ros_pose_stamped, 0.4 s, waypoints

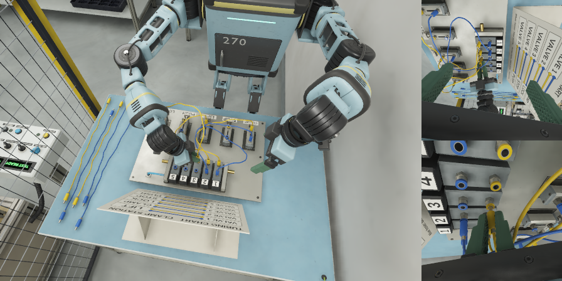R 543 -136 93, -19 46 -87, -93 -36 1, 11. L 619 74 346, -9 -37 -93, 97 -25 1, 110. Base. Camera 943 -26 911, -51 -7 -86, -15 99 1
right_pose: {position: {x: 0.5435, y: -0.1363, z: 0.0933}, orientation: {x: -0.795, y: 0.549, z: 0.217, w: 0.141}}
right_gripper: {position: 0.0114}
left_pose: {position: {x: 0.6186, y: 0.0744, z: 0.3464}, orientation: {x: 0.777, y: 0.599, z: -0.150, w: 0.122}}
left_gripper: {position: 0.1096}
base: {forward: 0.0000, left: 0.0000, turn_left: 0.000}

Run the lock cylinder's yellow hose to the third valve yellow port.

right_pose: {position: {x: 0.5436, y: -0.1362, z: 0.0891}, orientation: {x: -0.796, y: 0.550, z: 0.214, w: 0.136}}
right_gripper: {position: 0.0003}
left_pose: {position: {x: 0.6189, y: 0.0751, z: 0.3464}, orientation: {x: 0.777, y: 0.599, z: -0.150, w: 0.122}}
base: {forward: 0.0000, left: -0.0001, turn_left: 0.000}
